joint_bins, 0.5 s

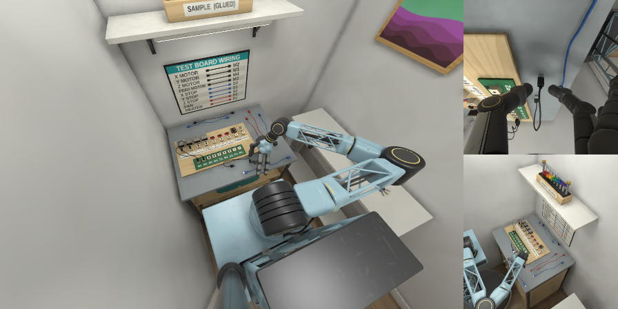R joints 98 91 77 134 -78 65 -146, 430 -135 59, 3 45 -89, -100 6 0, 29, tips 0 -28 176, 30 125 157, 0 25 178, -30 125 157. Torso joints 613. Base. Camera 4 177 901, 50 -20 -84, -37 -93 0

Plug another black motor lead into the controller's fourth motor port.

127 135 120 126 119 125 130 49 128 128 128 128 128 128 128 128 128 128 128 128 130 128 128 128
